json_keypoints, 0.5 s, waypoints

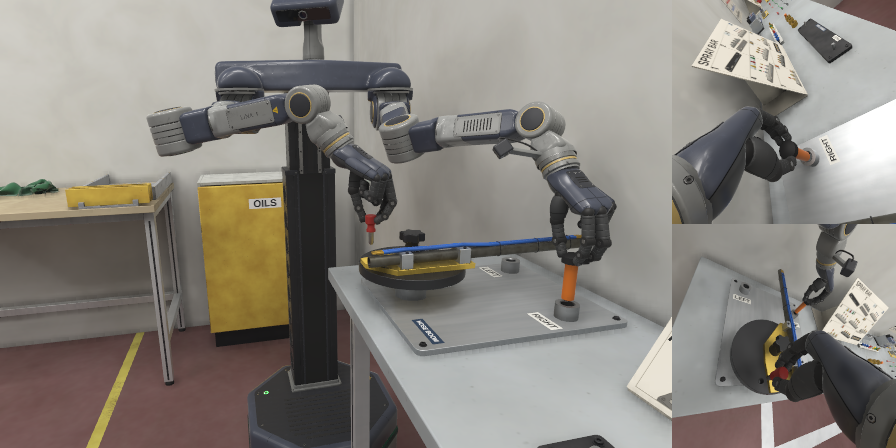R 546 7 154, 0 0 -100, 48 88 0, 13, tips 16 32 124, 23 59 125, 7 62 125, -10 43 56, -22 42 51. L 737 295 113, 0 0 -100, -99 -10 0, 24, tips 15 -27 124, 23 -66 125, 6 -66 125, -10 -43 56, -22 -42 51. Base. Camera 1326 -241 345, -94 22 -24, 23 97 -1
{"right": {"points": [545.9, 7.1, 274.3, 537.9, -7.1, 154.3, 553.7, 21.7, 154.3], "thumb": [15.9, 32.4, 124.5], "index": [23.3, 59.2, 125.4], "middle": [6.8, 61.5, 125.2], "ring": [-10.0, 43.0, 55.8], "little": [-21.7, 41.5, 51.2]}, "left": {"points": [737.0, 294.8, 233.4, 715.6, 292.8, 113.4, 759.1, 297.2, 113.5], "thumb": [15.3, -27.2, 124.1], "index": [23.1, -65.8, 125.2], "middle": [6.0, -66.0, 124.9], "ring": [-10.0, -43.0, 55.8], "little": [-21.9, -41.9, 50.6]}, "base": [0.0, 0.0, 0.000]}

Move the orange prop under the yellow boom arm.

{"right": {"points": [546.5, 7.5, 274.0, 541.5, -1.3, 154.0, 551.3, 16.7, 154.0], "thumb": [16.9, 52.4, 117.5], "index": [21.1, 47.5, 120.9], "middle": [6.3, 51.8, 120.8], "ring": [-10.1, 43.2, 55.4], "little": [-21.1, 40.6, 52.0]}, "left": {"points": [737.2, 294.9, 221.4, 722.8, 293.7, 101.4, 751.9, 296.2, 101.4], "thumb": [18.0, -53.3, 115.0], "index": [21.8, -51.4, 120.8], "middle": [5.5, -53.2, 119.9], "ring": [-10.2, -43.3, 55.7], "little": [-21.5, -41.9, 50.6]}}
